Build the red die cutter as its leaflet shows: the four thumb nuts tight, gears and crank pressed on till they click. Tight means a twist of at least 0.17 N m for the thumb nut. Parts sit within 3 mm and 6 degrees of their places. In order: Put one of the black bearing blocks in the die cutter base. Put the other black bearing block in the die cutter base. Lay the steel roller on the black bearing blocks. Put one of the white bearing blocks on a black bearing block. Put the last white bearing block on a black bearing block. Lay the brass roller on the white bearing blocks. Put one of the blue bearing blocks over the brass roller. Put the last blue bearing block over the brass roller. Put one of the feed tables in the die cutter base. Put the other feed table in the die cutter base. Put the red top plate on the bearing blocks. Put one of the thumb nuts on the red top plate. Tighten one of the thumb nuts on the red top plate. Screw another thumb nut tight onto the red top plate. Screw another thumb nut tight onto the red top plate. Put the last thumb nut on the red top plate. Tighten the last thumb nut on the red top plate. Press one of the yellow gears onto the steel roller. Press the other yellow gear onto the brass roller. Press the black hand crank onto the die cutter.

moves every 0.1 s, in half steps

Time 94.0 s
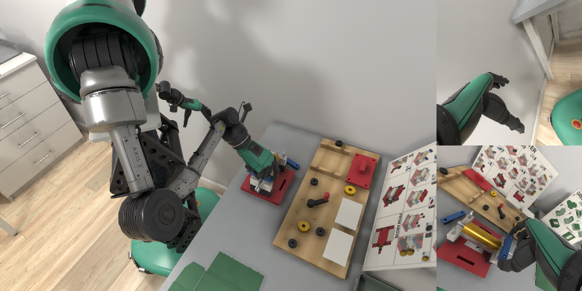C546 R517670383501600500586499449044t515506624i515586625m506545563r490542556l478542551e458612319 L456707491500600500403500476096t515512623i521394624m504394625r487393622l472396602e364611477

R500524500
R500514500
R498504501
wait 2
Rt501514499i501486499r500501500
Rt500505500i500495500r500501500
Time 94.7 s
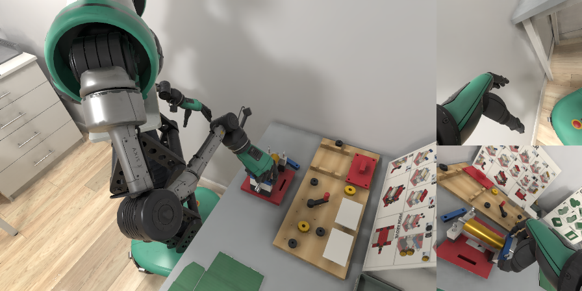C546 R517673383502600501586499449045t515506624i515587625m506545563r490543556l478542551e457613319 L456707491500600500403500476096t515512623i521394624m504394625r487393622l472396602e364611477

Rt500499500i500501500r500499500
Rt500499500i500501500r500499500
Rt500498500i500501500
Rt500498500i500502500
Rt500494500i500506500m500499502r500500501l500499501
Rt500495500i500506500m500499505r500498503
Rm500500506r500499506l500498505
Rm500500506l501499504
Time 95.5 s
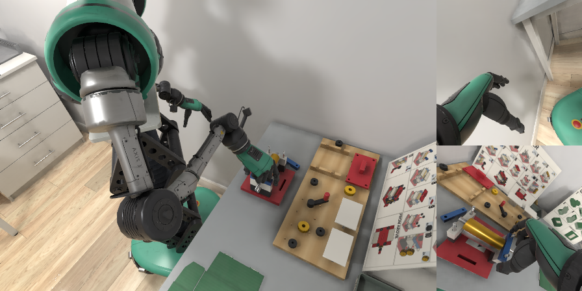C546 R517673383502600501586499449055t515499624i515594625m506544568r490540561l478540554e457613319 L456707491500600500403500476096t515512623i521394624m504394625r487393622l472396602e364611477

R500496500m500500505r500500503l501498503
R502482499m500499505r500500502l501499504
R504468502r500500502l500500504
R513460510498502501500r500500502
R526458517497504502500r500500502
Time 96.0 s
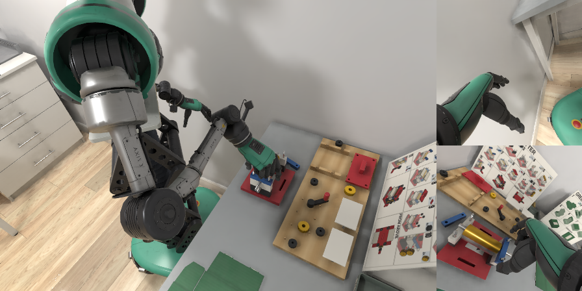C546 R519667384502600500585499448055t515499624i515595625m506543574r490541564l479539559e458613320 L456707491500600500403500476096t515512623i521394624m504394625r487393622l472396602e364611477

R550466534495506504500
R571478551492510506500r500500501e560536582
R587494569489514509500e575534611
R592508580487516510500e579524632
R581524584486518511500
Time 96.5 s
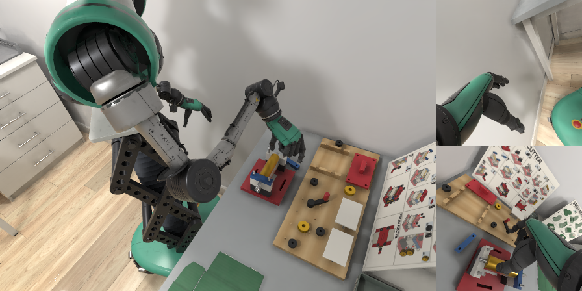C546 R540664400493599491578500438055t515499624i515595625m506543574r490540566l479539560e475621344 L456707491500600500403500476096t515512623i521394624m504394625r487393622l472396602e364611476

R565540579486520511500
R542556566487518510500
R523564551489516509500
R506568533492512506500
R496566518494508502500
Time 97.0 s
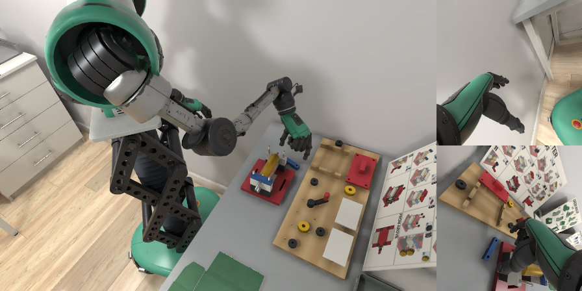C546 R548680414481597483569500427055t515499624i515595625m506543574r490540566l479539560e485618375 L456707491500600500403500476096t515512623i521394624m504394625r487393622l472396602e364611476

R495556507
R498538501
R499518498
R499506498
hold
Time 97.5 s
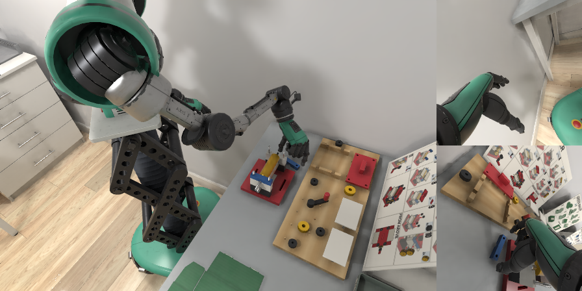C546 R548687414482597482568499427055t515499624i515595625m506543574r490540566l479539560e484618379 L456707491500600500403500476096t515512623i521394624m504394625r487393622l472396602e364611477

hold
R500510500501500502500
R499522498501502502500
R499526498
R500526500
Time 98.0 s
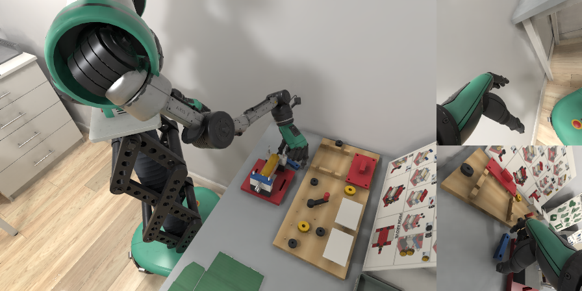C546 R547691414481597483567500426055t515499624i515595625m506543574r490540566l479539560e484618381 L456707491500600500403500476096t515512623i521394624m504394625r487393622l472396602e364611477

R500522500
R500518500
R500510500
hold
hold
Rt500503500i500497500
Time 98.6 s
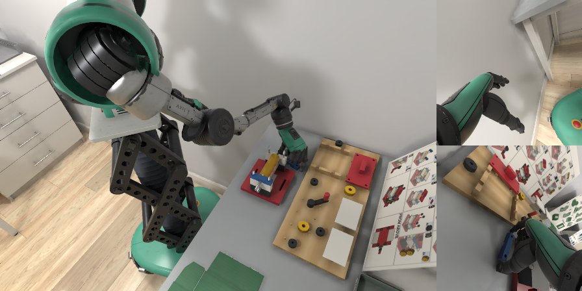C546 R547695414481597483567500426055t515499624i515594625m506543574r490540566l479539560e484617383 L456707491500600500403500476096t515512623i521394624m504394625r487393622l472396602e364611477

R500500500502500499500t500506500i500495500
R500500500500500500500i500495500
Rt500505500i500495500
Rt500505500i500495500
Rt500505500i500494500
Rt500503500i501496500
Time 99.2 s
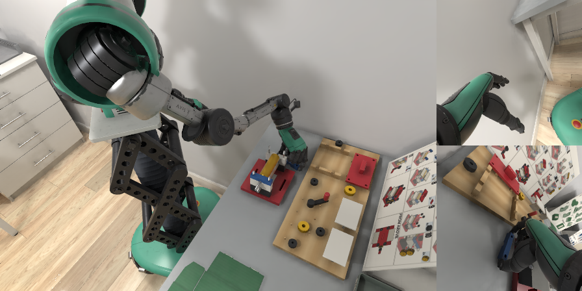C546 R547695414481597483567500426044t515506624i514588625m506543574r490540566l479539560e484617383 L456707491500600500403500476096t515512623i521394624m504394625r487393622l472396602e364611477

R501498502t500510500i501490500m500500498r500500498l500500498
R501484502t501517500i502483500m500500497r500500497l501500497
R503470500500496500500t501518499i501482499m500500497
R506460501500484500500t501519499i501481499m500500497r500500497l501501497
R505456503500472500500m500500497r500500497e506504457
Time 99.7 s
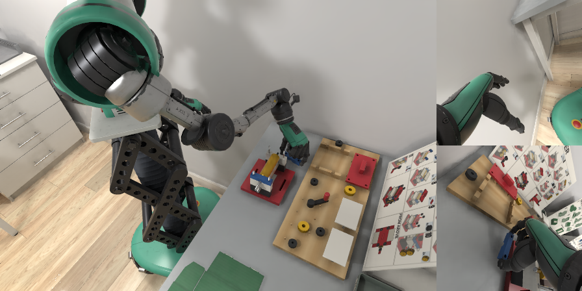C546 R549688415483597482573500432043t515507624i515587625m506544570r490540562l479540556e484618379 L456707491500600500403500476096t515512623i521394624m504394625r487393622l472396602e364611477

R507452505498456501500m500500497l500500498e507504441
R508450507498440501500m500500497r500500497l500500498e504504431
R507454505500428500500e504500421
R507456505500424500500m500500497r500501497l500501498e506492414
R502460503501422502500e507484413
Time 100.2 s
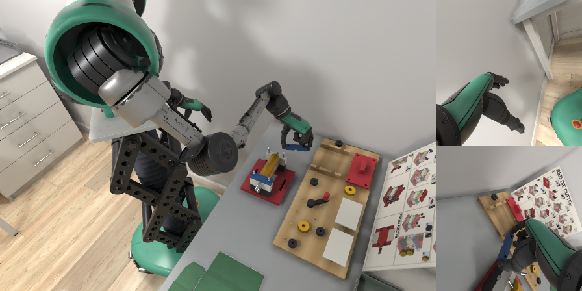C546 R551675416497596474599500487043t515507625i515587625m506544565r491541558l479541553e485618360 L456707491500600500403500476096t515512623i521394624m504394625r487393622l472396602e364611477

R498464501501420502500m500500497r499501498l500501498
R497466500501420502500
R496470498501420502500m500501499r499501499l500501499
R493470495503418500500
R492470493503418500500e510444423
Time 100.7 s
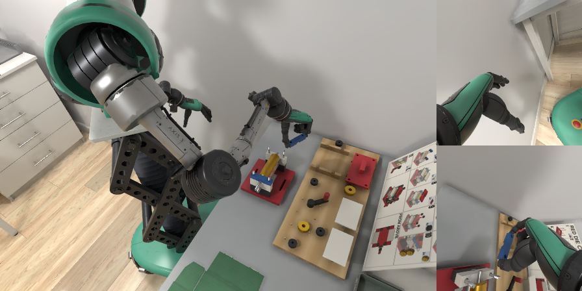C546 R549667416515596478581501559043t515507625i515587625m506544563r490542556l478542551e486610337 L456707491500600500403500476096t515512623i521394624m504394625r487393622l472396602e364611477

R489472493503418500500e515438432
R488474492501420502500
R487476490501420502500
R486476488501418502500
R484480487501420502500
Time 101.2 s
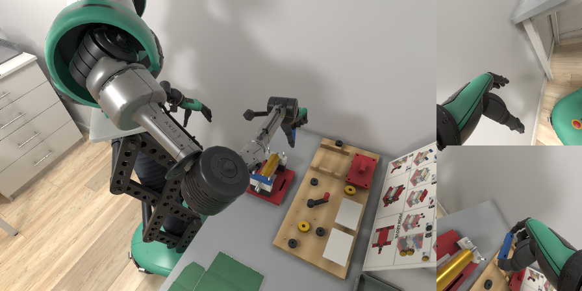C546 R545660414526596494517502599043t515507625i515587625m506545563r490542556l478542551e489594323 L456707491500600500403500476096t515512623i521394624m504394625r487393622l472396602e364611477

R486482486502422503500
R482484486502422503500
R479486486501420502500
R476490486501420502500
R475494484501424502500
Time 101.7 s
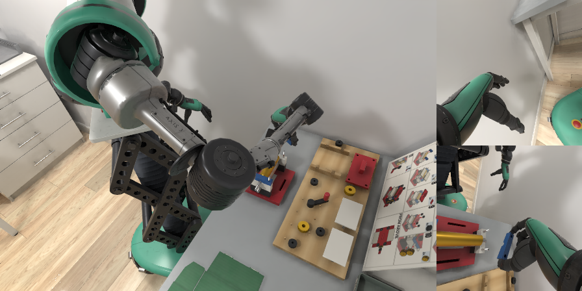C546 R538657411523596514446501584043t515507625i515587625m506545563r490542556l478542551e492589323 L456707491500600500403500476096t515512623i521394624m504394625r487393622l472396602e364611477

R475500484500432503500
R476506486500440503500
R481516489500454503500
R487524493498470501500
R493528495498484501500
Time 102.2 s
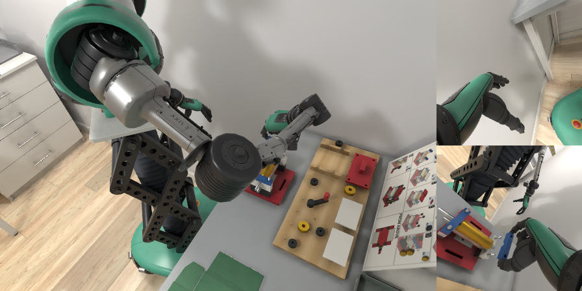C546 R532661408514596522415501553043t515507625i515587625m506545563r490542556l478542551e495592328 L456707491500600500403500476096t515512623i521394624m504394625r487393622l472396602e364611477

R499526498
R500516500
R500506500
hold
hold
R497500500502498499500
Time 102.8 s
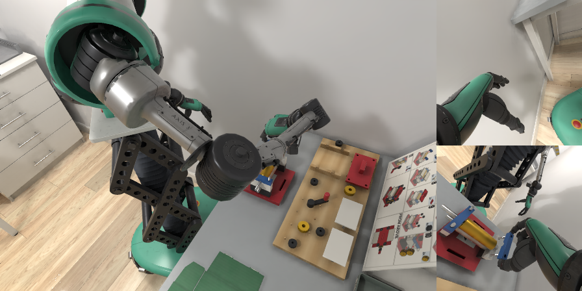C546 R532664408514597522415500552043t515507625i515587625m506545563r490542556l478542551e495593330 L456707491500600500403500476096t515512623i521394624m504394625r487393622l472396602e364611477

R497504500504498499500
R499512498504500499500
R500518500
R500512500
R500504500
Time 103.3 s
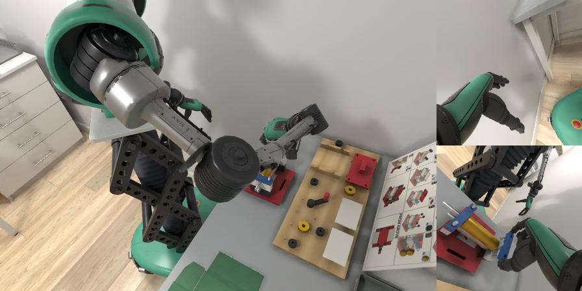C546 R532667408514596524414500552043t515507625i515587625m506545563r490542556l478542551e494595330 L456707491500600500403500476096t515512623i521394624m504394625r487393622l472396602e364611477

hold
R500500500
R500502500
R500516500
R500528500t502519499m500501499r500501500
R498530501
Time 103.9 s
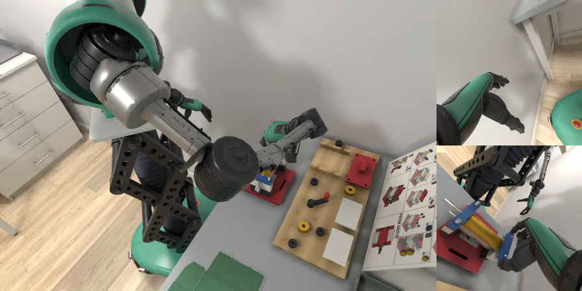C546 R532671408514596524414500552044t515507625i515587625m506545563r490542556l478542551e494596331 L456707491500600500403500476096t515512623i521394624m504394625r487393622l472396602e364611477

R500524500e502502509
R500514500
hold
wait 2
Rt501510500i501491500
Rt501500500i500499500
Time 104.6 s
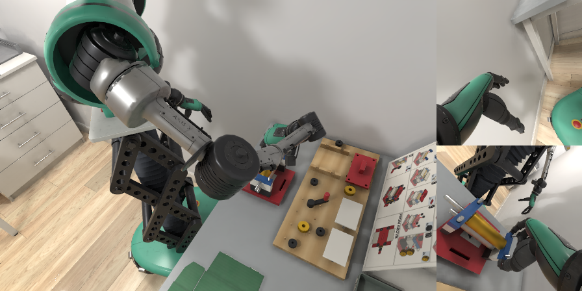C546 R532674408515596524414500552044t515507625i515587625m506546562r490543556l478542551e494596332 L456707491500600500403500476096t515512623i521394624m504394625r487393622l472396602e364611477

Rt500499500i500501500
Rt500499500i500501500
Rt500499500i500502500
Rt500498500i500503500
Rt500493500i500506500m500499504r500500503l501498502
Rt500494500m500499506r500499504l500499502
Rt500497500m500500506r500497505l501498505
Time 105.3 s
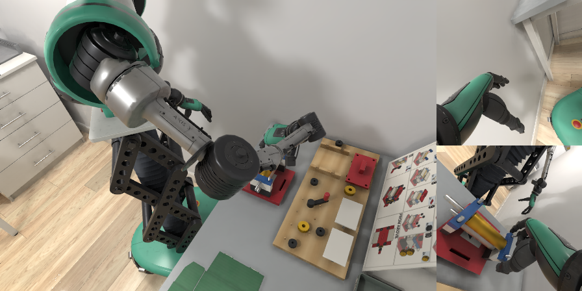C546 R532674408514596524414500552056t515498624i514594625m506544567r490542559l478541553e494596332 L456707491500600500403500476096t515512623i521394624m504394625r487393622l472396602e364611477

Rm500500506r500498505l500500504
R502492499m500499505r500500504l500499502
R502478499m500499504r500501503l500500502
R502466496500502500500r500500502
R505460491500508500500r500500502
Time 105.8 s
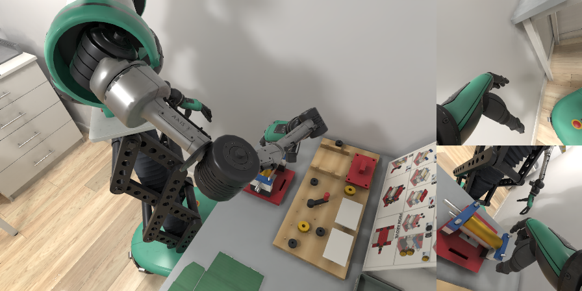C546 R532669407515596524415500553055t515499625i515595625m506544573r490541565l478540558e494595330 L456707491500600500403500476096t515512623i521394624m504394625r487393622l472396602e364611477

R514458482498518501500m500500501r500499501l500500502
R525462467497530502500
R535470454495542504500
R543478445494552505500l501499501
R548484442495558507500
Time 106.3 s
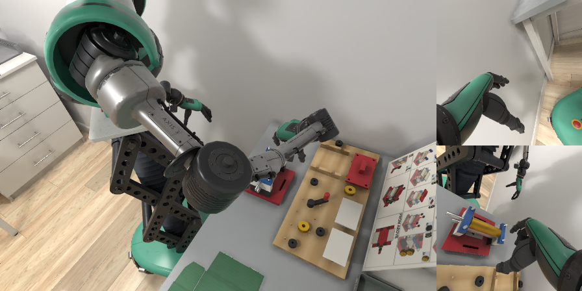C546 R541660396519597514440500580055t515499625i515595625m506544574r490540566l478539560e491589321 L456707491500600500403500476096t515512623i521394624m504394625r487393622l472396602e364611477

R550492437498560507500
R552498436498560507500e482476468
R550504437497560505500
R550506437498558507500
R548510439499558506500
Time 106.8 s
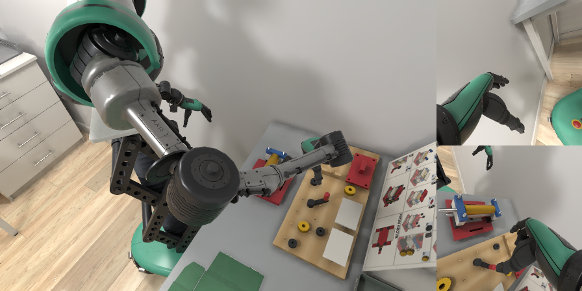C546 R554661378516599502492500600055t515499625i515595625m506544574r490540566l479539560e486584314 L456707491500600500403500476096t515512623i521394624m504394625r487393622l472396602e364611477

R548518439499558506500
R548524439501558507500
R545528444501554507500
R540534451501550504500
R533540461501540502500
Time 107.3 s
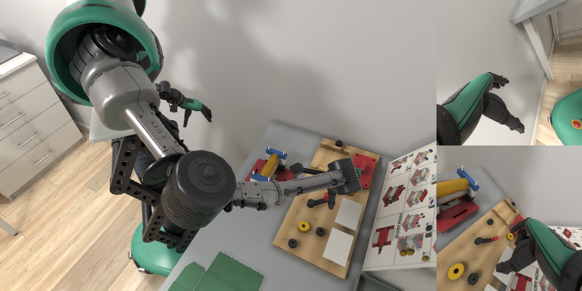C546 R566669362509600496542500591055t515499625i515595625m506544574r490540566l479539560e484585313 L456707491500600500403500476096t515512623i521394624m504394625r487393622l472396602e364611477

R525544470501528502500
R515540480501518502500
R507534492
R502522499499502498500
hold
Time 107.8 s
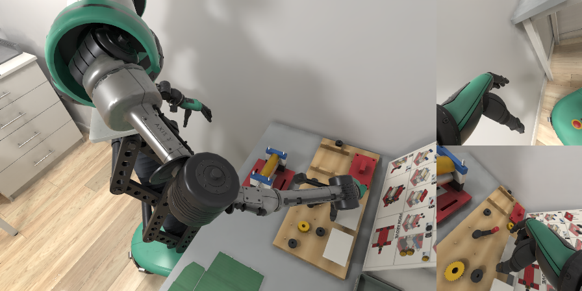C546 R569677359507600496552499585055t515499625i515595625m506544574r490540566l479539560e485590316 L456707491500600500403500476096t515512623i521394624m504394625r487393622l472396602e364611477

hold
hold
Ri501501500m500500501
Rt500497500i503504500m500501511
Rt500494500i506508500m499509532
Rt500491499i506508500m499537546
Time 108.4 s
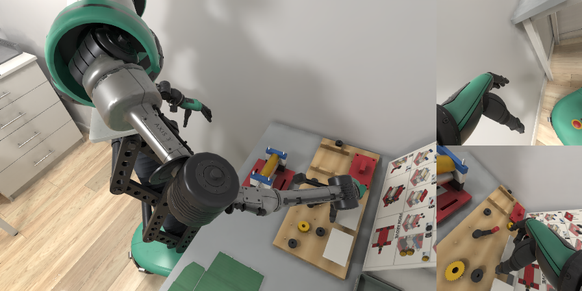C546 R569677359508600496552499585066t515493625i519602625m505548600r490540566l479539560e485590316 L456707491500600500403500476096t515512623i521394624m504394625r487393622l472396602e364611477

Rt500493498i506506499m501559535
Rm501544515
Rm501527501
hold
hold
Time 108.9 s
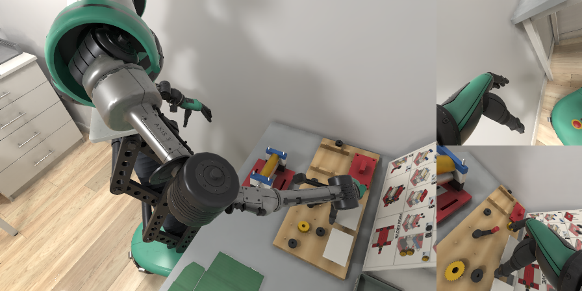C546 R569677359508600496552499585096t515489623i524606624m506605625r490540566l479539560e485590316 L456707491500600500403500476096t515512623i521394624m504394625r487393622l472396602e364611477

Rm500502500
R500502500t500503501i500497501m500496500
R498506501498500501500i500496501
R496512501i500497501
R497520500
